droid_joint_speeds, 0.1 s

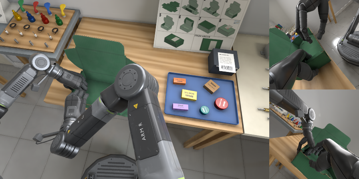R joints 94 -11 -122 113 19 -107 129, 400 109 890, 57 5 -82, 82 7 57, 24, tips 15 28 124, 21 67 125, 4 67 125, -12 69 121, -28 71 110. L joints 54 35 -51 81 92 -82 -68, 479 145 818, 0 -2 -100, 19 98 -2, 7, tips 15 -34 124, 20 -55 124, 4 -57 125, -12 -57 121, -27 -56 110. Torso joints 271. Base. Camera 134 -151 1528, 46 3 -89, 4 -100 -1

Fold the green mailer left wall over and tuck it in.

[-0.38, -0.24, -0.23, -0.47, -0.67, -0.26, -0.11, 0.72, 0.000, 0.000, 0.000, 0.000, 0.000, 0.000, 0.000, 0.000, 0.000, 0.000, 0.000, 0.000, 0.000, 0.000, 0.000, -0.01, -0.01, -0.01, -0.03, -0.01, 0.01, -0.02, 1.00, 0.000, 0.000, 0.000, 0.000, 0.000, 0.000, 0.000, 0.000, 0.000, 0.000, 0.000, 0.000, 0.000, 0.000, 0.000, 0.008, 0.000, 0.000, 0.00]
